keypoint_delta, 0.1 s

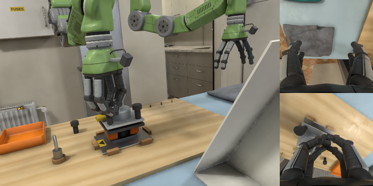R -92 161 486, 0 100 0, -62 0 -79, 0, tips 19 -5 145, 18 6 146, -18 6 146, -18 -5 146. L 366 127 835, 0 100 0, -91 0 -41, 126, tips 18 74 147, 18 -74 147, -18 -74 147, -18 74 147. Base. Camera 280, -2 25 97, 100 9 0

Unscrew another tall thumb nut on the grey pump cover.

R500494500515500496484500503t499491501i500506500m500508501r500492500 L500500500
